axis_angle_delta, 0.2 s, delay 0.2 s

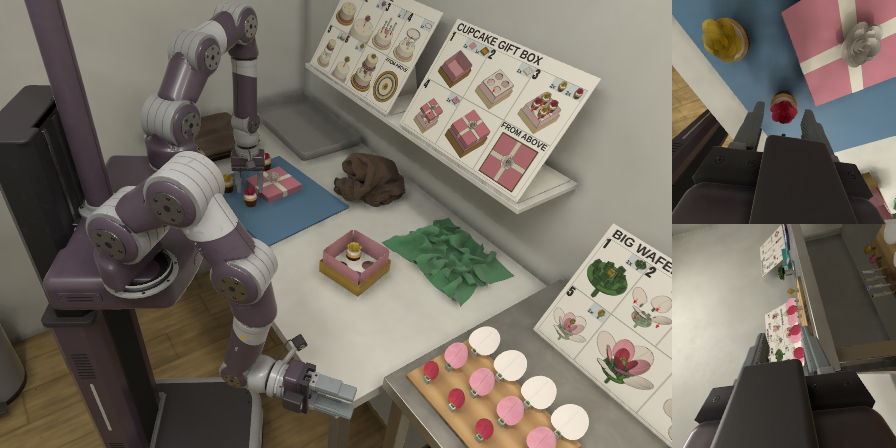R 437 -338 120, 93 -37 0, 0 0 -100, 47. L 201 433 73, 0 -1 -100, 100 0 0, 54. Base. Camera 338 -878 983, 8 78 -62, 100 -6 5

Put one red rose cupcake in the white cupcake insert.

right position: 0.0 0.0 0.0; rotation: 0.91 -0.37 -0.21 0.1
left position: -0.1 0.0 -0.4; rotation: -0.76 0.48 0.44 0.1; gripper: 4.6
base: 0.0 0.0 0.0
